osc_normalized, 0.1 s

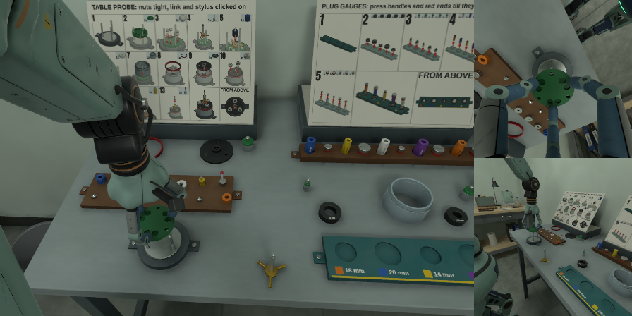R 329 58 987, 0 0 -100, -44 90 0, 57, tips 0 -35 146, 33 18 146, -32 19 146. Base. Camera 27 -127 1467, 69 6 -72, 6 -100 -2

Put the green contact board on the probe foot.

[0.000, 0.000, -0.017, 0.000, 0.000, 0.000, 0.40, 0.000, 0.000, 0.000, 0.000, 0.000, 0.000, 0.000, 0.000, 0.000, 0.000, 0.000, 0.000]
